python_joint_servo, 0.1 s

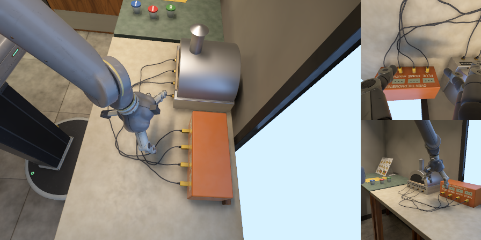R joints 17 31 11 115 6 20 -120, 624 -33 156, 31 11 -95, -12 99 8, 119, tips 0 -72 176, 30 122 159, 0 70 178, -30 125 157. Torso joints 905. Camera 699 -285 738, 1 46 -89, 99 15 9
arm.servo_j([0.295, 0.546, 0.190, 2.015, 0.110, 0.348, -2.088])
arm.gripper.move(0.119)
arm.move_thumb(0.000, -0.072, 0.176)
arm.move_index(0.030, 0.122, 0.159)
arm.move_middle(0.000, 0.070, 0.178)
arm.move_ring(-0.030, 0.125, 0.157)
torso.move(0.905)

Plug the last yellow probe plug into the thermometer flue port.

arm.servo_j([0.331, 0.505, 0.211, 2.064, 0.113, 0.350, -2.106])
arm.gripper.move(0.120)
arm.move_thumb(0.000, -0.073, 0.176)
arm.move_index(0.030, 0.126, 0.156)
arm.move_ring(-0.030, 0.124, 0.157)
